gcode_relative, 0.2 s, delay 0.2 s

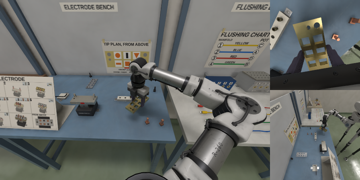R 658 120 120, 0 -1 -100, -42 -91 0, 58. Base. Camera 253 23 544, 75 21 -63, 27 -96 0

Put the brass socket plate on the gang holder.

G91 G1 X-9.8 Y33.0 Z7.3 A-0.1 B0.1 C12.9 S47.8
